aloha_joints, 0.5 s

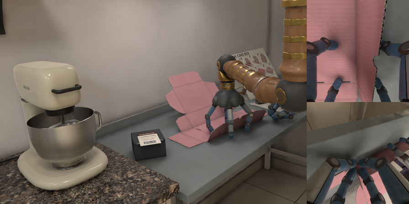R joints -32 -51 22 116 68 -34 -66, 331 -214 897, 54 54 -64, 48 43 77, 14, tips 0 -17 179, 17 -1 179, 0 16 179, -16 -1 179. L joints -5 -5 -25 105 -1 -101 68, 422 16 883, -3 0 -100, -78 -62 2, 130, tips 0 75 179, 75 0 179, 1 -75 179, -74 0 179. Torso joints 606. Base. Camera -216 995 1351, 73 -63 -27, -67 -74 -8
[-0.093, -0.093, -0.437, 1.828, -0.025, -1.771, 1.194, 0.67, 0.000, 0.075, 0.179, 0.075, 0.000, 0.179, 0.001, -0.075, 0.179, -0.074, 0.000, 0.179, -0.554, -0.882, 0.376, 2.018, 1.183, -0.595, -1.150, 0.07, 0.000, -0.017, 0.179, 0.017, -0.001, 0.179, 0.000, 0.016, 0.179, -0.016, -0.001, 0.179, 0.606, 0.000, 0.000, 0.000]

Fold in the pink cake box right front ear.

[-0.090, -0.076, -0.437, 1.795, -0.003, -1.786, 1.198, 0.68, 0.000, 0.074, 0.179, 0.079, -0.002, 0.180, 0.001, -0.077, 0.181, -0.074, 0.000, 0.179, -0.606, -0.812, 0.434, 1.984, 1.209, -0.676, -1.104, 0.08, 0.000, -0.018, 0.179, 0.018, 0.000, 0.179, 0.000, 0.017, 0.179, -0.018, 0.000, 0.179, 0.605, 0.000, 0.000, 0.000]
